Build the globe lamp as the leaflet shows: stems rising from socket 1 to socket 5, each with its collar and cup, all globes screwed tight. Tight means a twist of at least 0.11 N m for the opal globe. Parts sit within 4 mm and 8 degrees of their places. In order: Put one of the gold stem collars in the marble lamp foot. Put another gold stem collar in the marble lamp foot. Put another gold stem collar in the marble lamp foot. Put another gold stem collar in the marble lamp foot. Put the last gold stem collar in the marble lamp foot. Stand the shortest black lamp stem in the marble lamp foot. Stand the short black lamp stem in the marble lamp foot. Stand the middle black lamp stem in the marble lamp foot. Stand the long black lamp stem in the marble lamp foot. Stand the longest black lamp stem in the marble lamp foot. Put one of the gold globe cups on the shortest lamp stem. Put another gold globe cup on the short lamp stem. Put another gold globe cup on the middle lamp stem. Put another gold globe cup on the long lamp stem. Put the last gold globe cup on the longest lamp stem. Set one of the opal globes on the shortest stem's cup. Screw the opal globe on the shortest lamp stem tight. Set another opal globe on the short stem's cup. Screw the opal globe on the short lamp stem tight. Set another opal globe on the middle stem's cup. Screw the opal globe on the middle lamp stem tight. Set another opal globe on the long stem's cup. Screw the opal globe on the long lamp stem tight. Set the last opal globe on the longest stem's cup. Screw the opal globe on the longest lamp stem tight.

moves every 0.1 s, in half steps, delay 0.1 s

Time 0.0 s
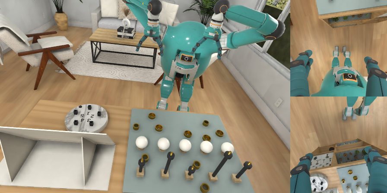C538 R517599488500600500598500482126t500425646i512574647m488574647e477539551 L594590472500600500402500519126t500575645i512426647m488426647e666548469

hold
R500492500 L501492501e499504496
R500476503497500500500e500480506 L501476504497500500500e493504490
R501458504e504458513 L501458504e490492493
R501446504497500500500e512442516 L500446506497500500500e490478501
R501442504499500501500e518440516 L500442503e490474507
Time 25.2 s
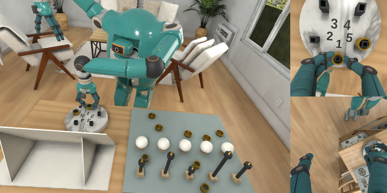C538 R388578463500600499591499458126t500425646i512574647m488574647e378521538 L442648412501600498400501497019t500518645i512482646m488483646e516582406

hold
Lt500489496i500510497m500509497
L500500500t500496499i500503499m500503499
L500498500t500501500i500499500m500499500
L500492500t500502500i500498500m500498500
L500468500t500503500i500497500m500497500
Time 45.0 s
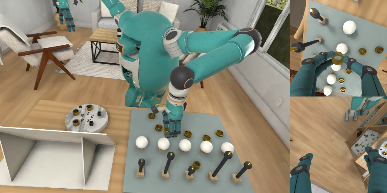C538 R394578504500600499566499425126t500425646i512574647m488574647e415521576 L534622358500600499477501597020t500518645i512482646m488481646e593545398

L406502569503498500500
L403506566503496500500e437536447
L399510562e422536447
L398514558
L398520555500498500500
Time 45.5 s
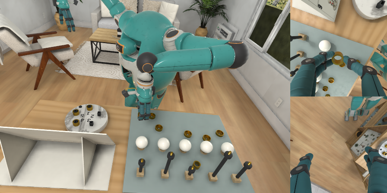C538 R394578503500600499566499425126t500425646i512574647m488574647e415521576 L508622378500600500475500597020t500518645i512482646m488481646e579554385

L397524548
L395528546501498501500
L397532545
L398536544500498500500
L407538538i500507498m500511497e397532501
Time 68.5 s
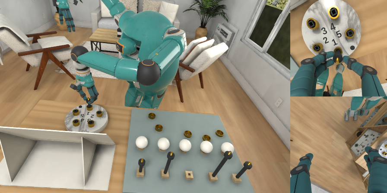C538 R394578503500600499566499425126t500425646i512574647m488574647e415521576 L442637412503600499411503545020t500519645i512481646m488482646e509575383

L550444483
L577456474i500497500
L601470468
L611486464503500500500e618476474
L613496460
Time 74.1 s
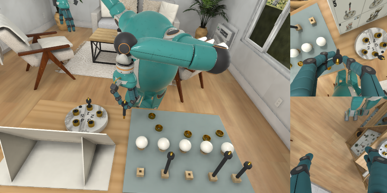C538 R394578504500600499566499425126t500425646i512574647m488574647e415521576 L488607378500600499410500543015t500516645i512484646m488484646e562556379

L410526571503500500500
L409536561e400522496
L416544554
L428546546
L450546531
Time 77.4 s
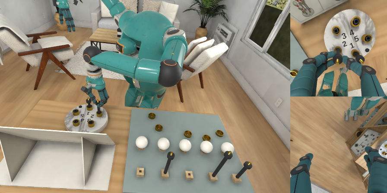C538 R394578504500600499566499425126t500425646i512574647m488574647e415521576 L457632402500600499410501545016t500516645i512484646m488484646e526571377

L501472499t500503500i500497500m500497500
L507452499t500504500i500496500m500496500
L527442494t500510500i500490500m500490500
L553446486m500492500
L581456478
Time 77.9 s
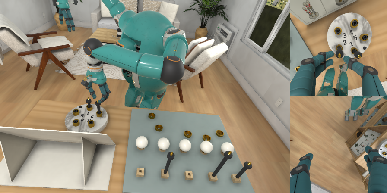C538 R394578504500600499566499425126t500425646i512574647m488574647e415521576 L458624401500600499410501545024t500521645i512480646m488480646e529566377

L603470472
L611482469
L614492469
L613498468
L613500465
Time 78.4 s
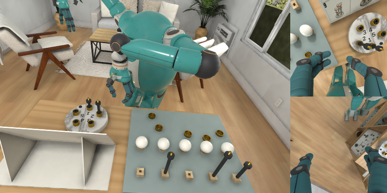C538 R394578503500600499566499425126t500425646i512574647m488574647e415521576 L487615394500600498410501544039t500529645i512472647m488473646e559559378

L613500465
L613500462501500499500
L610500459
L609500455
L608500451e563458578
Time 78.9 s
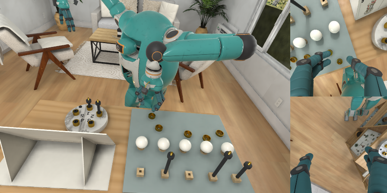C538 R394578504500600499566499425126t500425646i512574647m488574647e415521576 L518615384500600499410501545039t500529645i512472647m488473646e591546395

L608500448e552470572
L605500445
L605500442
L604500441
L601502438
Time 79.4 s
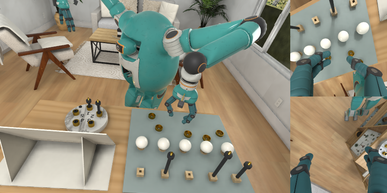C538 R394578504500600499566499425126t500425646i512574647m488574647e415522576 L547615369500600500410500544039t500529645i512472647m488473646e604537414

L600502437
L598500432e506508500
L595500432
L595502432
L597504434
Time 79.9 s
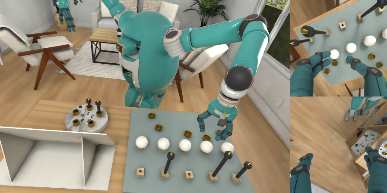C538 R394578504500600499566499425126t500425646i512574647m488574647e415521576 L572615353500600500410500544039t500529645i512472647m488473646e606537416

L594506434500500500500
L587512438
L577518444
L556524461
L535528476
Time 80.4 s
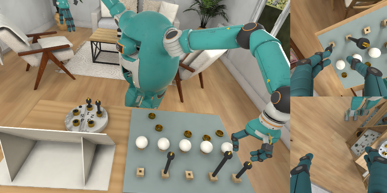C538 R394578504500600499566499425126t500425646i512574647m488574647e415521576 L598617335500600501410499544039t500529645i512472647m488473646e601543406

L516518488
hold
hold
hold
L500520503
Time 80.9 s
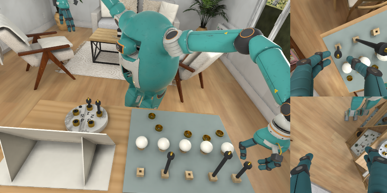C538 R394578504500600499566499425126t500425646i512574647m488574647e415521576 L605622331500600500410500544039t500529645i512472647m488473646e599545403

L503538506
L501540504
L499532501
L500518500
hold
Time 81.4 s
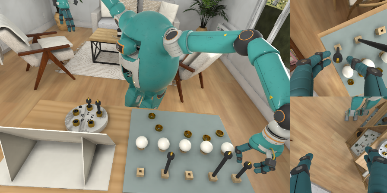C538 R394578504500600499566499425126t500425646i512574647m488574647e415521576 L605629331500600500410500544039t500529645i512472647m488473646e598546401

hold
hold
Lt500492500i500508500m500508500
Lt500489500i500512500m500511500
Lt500489500i500512500m500511500
Lt500499500i500501500m500501500
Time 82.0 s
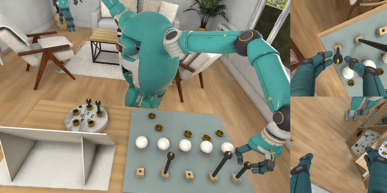C538 R394578504500600499566499425126t500425646i512574647m488574647e415521576 L605630331500600500410500544025t500521645i512480647m488480646e598546401

Lt500494498i500505498m500504499
Lt500488496i500508497m500509497
Lt500483494i500513496m500513496
hold
L500486500m500512496
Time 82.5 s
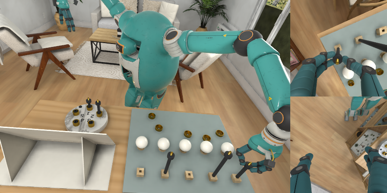C538 R394578504500600499566499425126t500425646i512574647m488574647e415521576 L605630331500600500410500544015t500516644i512484646m488483646e598546401

L499460501i500511496
L490440507
L475432515
L452434528e523480536
L425442543500498500500
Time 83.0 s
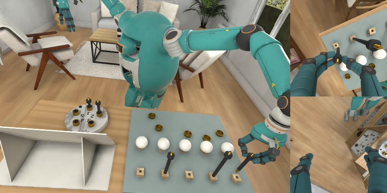C538 R394578504500600499566499425126t500425646i512574647m488574647e415521576 L602619333500600500410500544015t500516644i512484646m488483646e600543405

L408452551
L401464555
L396472556
L396476556
L395478558e501500501
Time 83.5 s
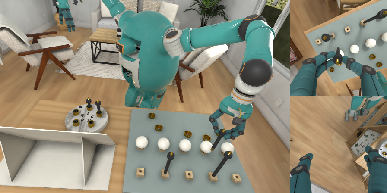C538 R394578504500600499566499425126t500425646i512574647m488574647e415521576 L575606348501600499410501544015t500516644i512484646m488483646e605537415

L394480556e496506490
L391482553e488508478
L391486550
L388488548
L387492546
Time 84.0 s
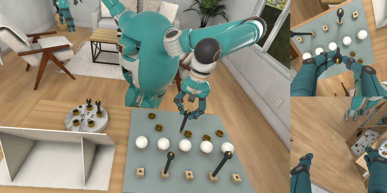C538 R394578504500600499566499425126t500425646i512574647m488574647e415522576 L548601362501600499410501544015t500516644i512484646m488484646e603538412

L387496543
L386500539503498500500
L383504533
L382506532
L383510528e400542432
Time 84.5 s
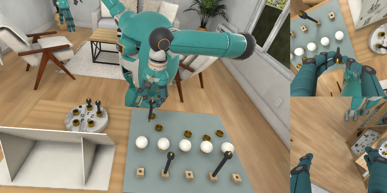C538 R394578503500600499566499425126t500425646i512574647m488574647e415521576 L513600374501600500410501543015t500516644i512484646m488484646e587547392

L382514523e391536443
L382516523
L382518520
L382524518
L383526516
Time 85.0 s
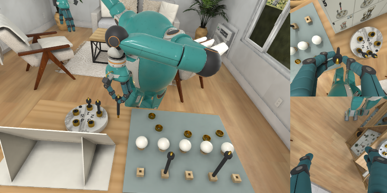C538 R394578504500600499566499425126t500425646i512574647m488574647e415521576 L480605380501600500410501543015t500516644i512484646m488484646e556558377

L388528518
L398532517
L416536513
L446538507
L473526503
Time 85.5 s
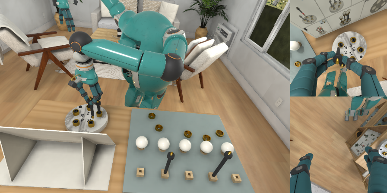C538 R394578504500600499566499425126t500425646i512574647m488574647e415521576 L453614384501600500410501543015t500516644i512484646m488484646e527565377

L493512501
L500502500
hold
hold
L500502500
L500504500
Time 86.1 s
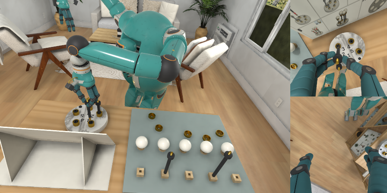C538 R394578504500600499566499425126t500425646i512574647m488574647e415521576 L451616384500600500410500543015t500516644i512484646m488484646e524567378

L501506501499500499500
L501508501
L501508501499502499500
L501508501
L500508503497502500500
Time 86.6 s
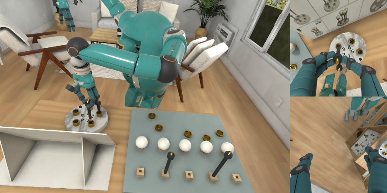C538 R394578504500600499566499425126t500425646i512574647m488574647e415522576 L451618384501600499410502543015t500516644i512484646m488484646e524568378

L500510503
L500510500500500500500
L501510499
L500508500
L500508500
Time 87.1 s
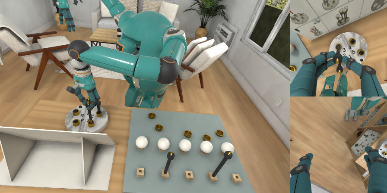C538 R394578504500600499566499425126t500425646i512574647m488574647e415521576 L451621385501600498410502544015t500516644i512484646m488484646e524569378

L500510500
L500510500
L500510500
L500510500
L500510500
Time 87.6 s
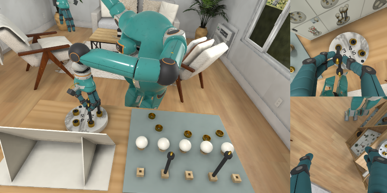C538 R394578504500600499566499425126t500425646i512574647m488574647e415521576 L451623385501600498410502544015t500516644i512484646m488484646e524570378

L500508500
L500506500
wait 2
Lt500493497i500506498m500506498
L500502500t500500501i500500501m500501500
L500500500t500502500i500498500m500498500
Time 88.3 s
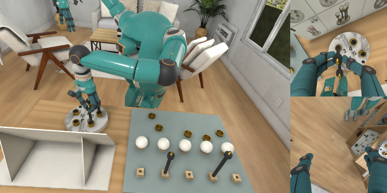C538 R394578504500600499566499425126t500425646i512574647m488574647e415521576 L451625385501600498410502544015t500516644i512484646m488484646e524571378

L500494500t500503500i500497500m500497500
L501474499t500503499i500496499m500496500
L506452495t500508500i500492500m500492500
L523444487t500509500i500491500m500492500
L543446473t500508501i500493501
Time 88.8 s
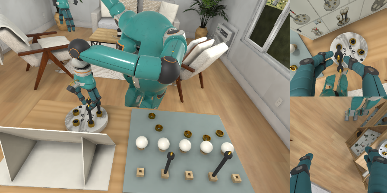C538 R394578503500600499566499425126t500425646i512574647m488574647e415522576 L452619384501600498410502544024t500521645i512480646m488479646e525568378

L569456457m500496501
L588470445
L595484438i500499500
L595494438503500500500e595480504
L598498438
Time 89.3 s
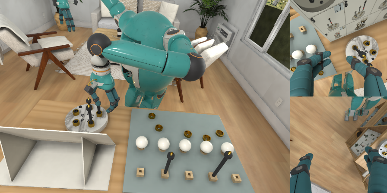C538 R394578503500600499566499425126t500425646i512574647m488574647e415522576 L471609372501600498410502544039t500528645i512473647m488472647e544562376

L598500438
L600504437500500500500
L597500436
L597500436
L597502436500500500500
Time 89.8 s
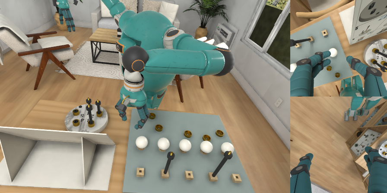C538 R394578503500600499566499425126t500425646i512574647m488574647e415521576 L501609353500600499410501544039t500528645i512472647m488472647e568558380

L598506438
L597508439
L591512442500500500500
L579518447
L556526464
